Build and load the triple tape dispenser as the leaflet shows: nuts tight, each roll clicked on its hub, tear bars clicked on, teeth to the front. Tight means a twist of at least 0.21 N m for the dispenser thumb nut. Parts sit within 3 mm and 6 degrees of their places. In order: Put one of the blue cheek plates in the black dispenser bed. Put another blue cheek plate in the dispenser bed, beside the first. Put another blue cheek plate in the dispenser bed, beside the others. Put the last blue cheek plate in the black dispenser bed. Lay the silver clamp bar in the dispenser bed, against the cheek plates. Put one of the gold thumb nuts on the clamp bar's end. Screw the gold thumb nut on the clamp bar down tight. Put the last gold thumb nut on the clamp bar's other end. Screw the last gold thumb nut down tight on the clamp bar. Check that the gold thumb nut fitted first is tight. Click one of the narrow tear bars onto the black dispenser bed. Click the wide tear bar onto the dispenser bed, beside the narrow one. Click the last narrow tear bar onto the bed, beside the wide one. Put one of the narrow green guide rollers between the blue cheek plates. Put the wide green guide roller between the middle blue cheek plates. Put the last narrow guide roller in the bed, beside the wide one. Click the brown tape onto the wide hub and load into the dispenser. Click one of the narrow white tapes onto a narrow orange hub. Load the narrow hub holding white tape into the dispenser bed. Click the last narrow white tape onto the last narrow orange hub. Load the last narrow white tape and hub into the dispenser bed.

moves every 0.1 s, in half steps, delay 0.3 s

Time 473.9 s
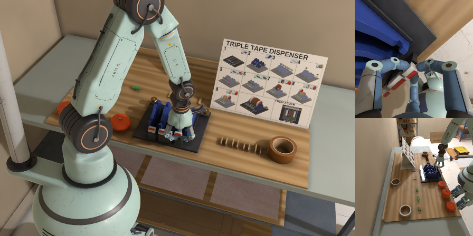C543 R510740478500600501492501400016t500480633i512507632m489507632e478597463

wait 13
Rt500509495i495494497m503494496
R501504498t500511494i493492495m506493494
Rm506492494
R500504500t500510494
R500506500
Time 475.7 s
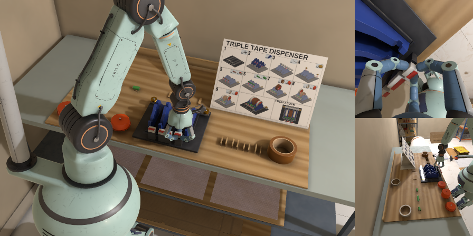C543 R510740478500600501492501400016t500480632i512507632m488507632e478597463

R501504498
R500502500
hold
R500500500
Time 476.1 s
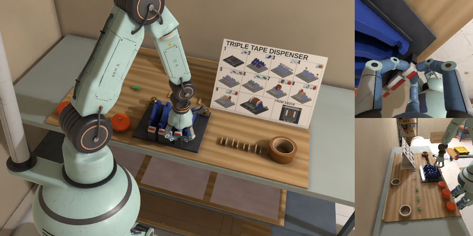C543 R510740478500600501492501400016t500480632i512507632m488506632e478597463

R503498499
R502500501
R501504503
R500506500
